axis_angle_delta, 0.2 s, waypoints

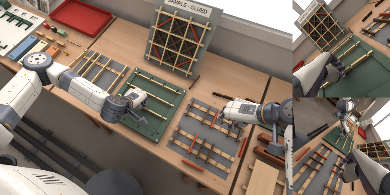R 554 -308 138, -1 0 -100, -1 100 0, 7, tips 15 31 124, 16 62 125, 6 44 74, -10 40 66, -21 39 59. L 499 16 33, 8 1 -100, -100 3 -8, 0, tips 15 -40 124, 23 -55 126, 6 -55 126, -10 -40 61, -20 -38 55. Camera 262 -196 740, 36 27 -89, 52 -85 -5

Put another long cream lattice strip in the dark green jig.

right position: 0.0 0.0 0.0; gripper: 0.7; thumb: 0.0 0.0 0.1; index: 0.0 0.0 0.0; middle: 0.0 0.0 0.0; ring: 0.0 0.0 0.0; little: 0.0 0.0 0.0
left position: 0.0 0.0 0.0; gripper: 0.0; thumb: 0.0 -0.1 0.0; index: 0.0 0.1 0.0; middle: 0.0 0.1 0.0; ring: 0.0 0.0 0.0; little: 0.1 0.0 0.0
